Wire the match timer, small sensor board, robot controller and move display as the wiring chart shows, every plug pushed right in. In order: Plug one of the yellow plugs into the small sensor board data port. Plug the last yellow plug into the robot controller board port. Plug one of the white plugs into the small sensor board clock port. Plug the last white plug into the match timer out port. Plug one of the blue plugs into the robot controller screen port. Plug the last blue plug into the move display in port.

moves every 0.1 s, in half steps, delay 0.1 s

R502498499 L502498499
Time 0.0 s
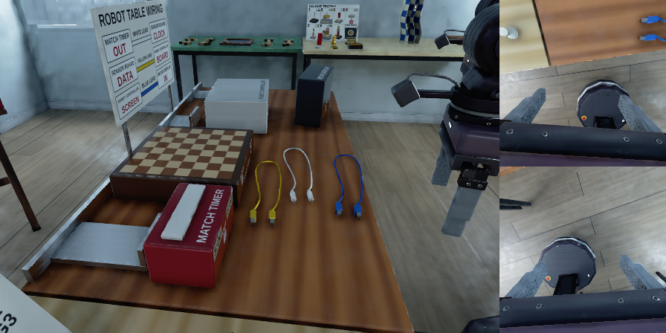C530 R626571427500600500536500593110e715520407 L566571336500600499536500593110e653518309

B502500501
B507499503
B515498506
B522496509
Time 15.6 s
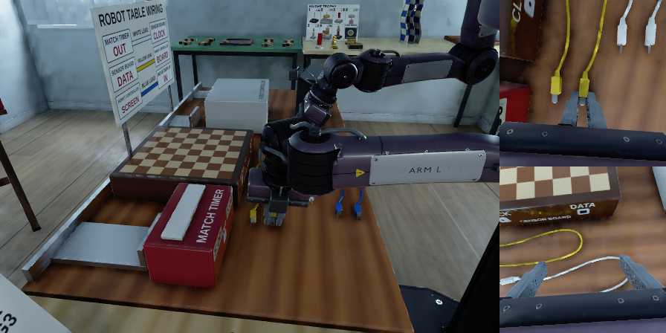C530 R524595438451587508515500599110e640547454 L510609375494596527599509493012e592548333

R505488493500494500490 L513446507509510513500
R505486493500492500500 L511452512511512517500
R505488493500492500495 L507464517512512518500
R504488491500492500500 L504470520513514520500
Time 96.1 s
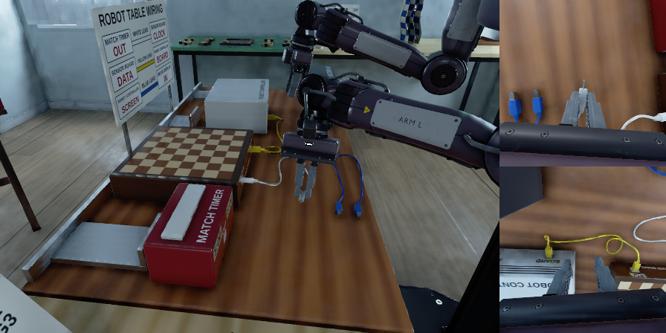C530 R529576482480598499505500400034e616550441 L526603386488595472408501540011e584547327

L477494467500530500500
L476498468500532500500
L476498468500532500500
L477496469501532502500
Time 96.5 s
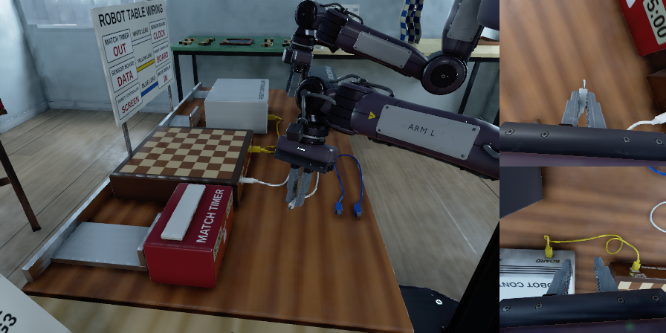C530 R529576482480598499505500400034e616550441 L520602379482595476421501562011e586547320

L479496470501532502500
L479498470500532500500
L478498468500530500500
L478498468500530500500
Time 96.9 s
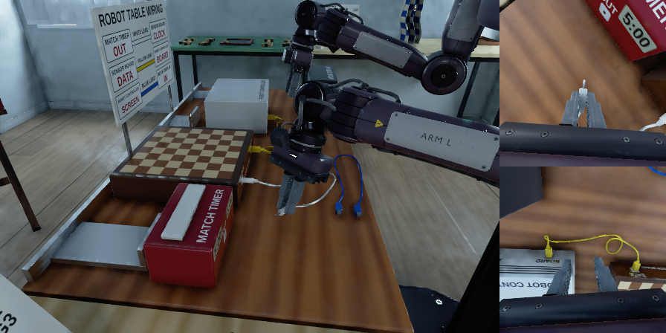C530 R529576481480598499505500400034e616550441 L515601373476595481439500579011e589547315

L477500465500532500500
L475502461500532500500
L477502462501532502500e509500491
L477502467501532502500
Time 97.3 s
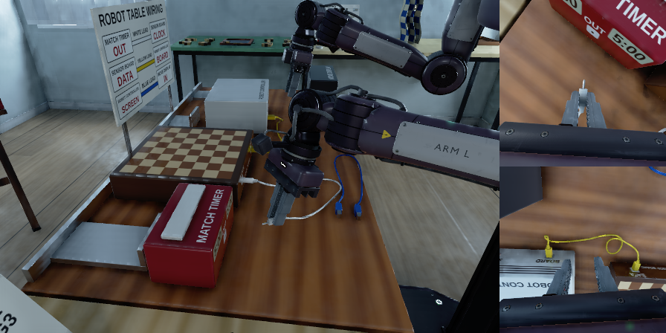C530 R529576481480598499505500400034e616550441 L509602365473595488460501592011e593548312

L478502468500532500500
L478502471500532500500
L476502477500530500500
L476502481500530500500
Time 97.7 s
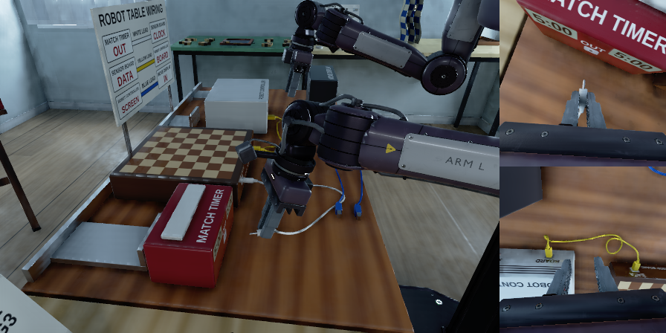C530 R529576481480598499505500400034e616550441 L504602358470595495485500599011e595548311

L475500488500528500500
L476500493500526500500
L477498499500520500500
L480498502500514500500
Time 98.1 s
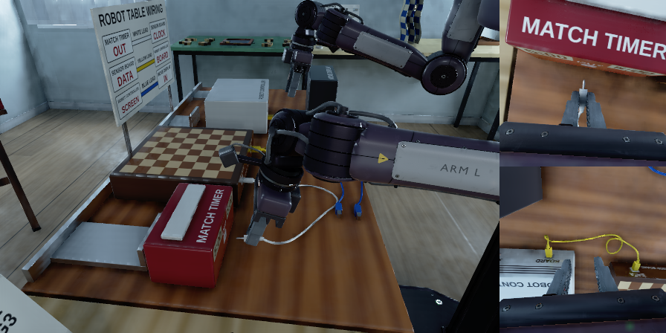C530 R529576481480598499505500400034e616550441 L498603355470595502507500600011e592547312

L489500501
L498498501
hold
hold
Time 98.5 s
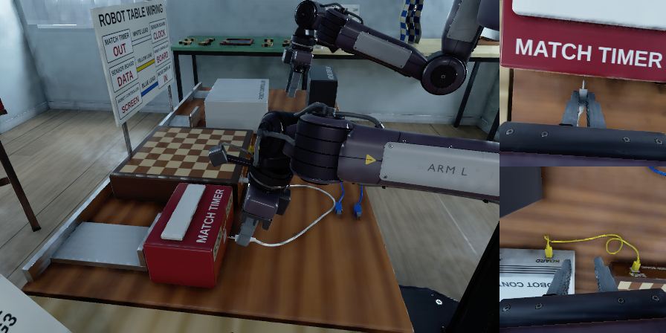C530 R529576481480598499505500400034e616550441 L495603356470595504513500599011e589547313

L502500499500502500500
L501500502
L499498503
hold
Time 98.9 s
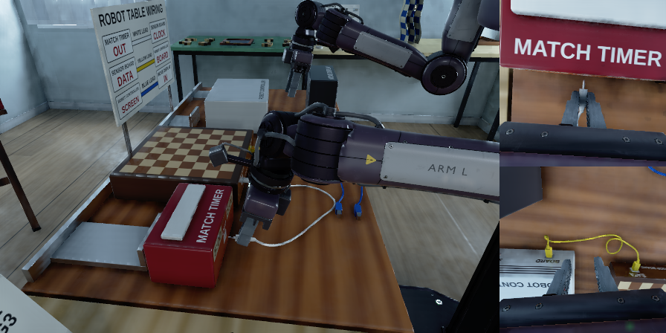C530 R529576481480598499505500400034e616550441 L495603356470595504514500599011e589547313

L500498500
L500498500
L498498501
hold
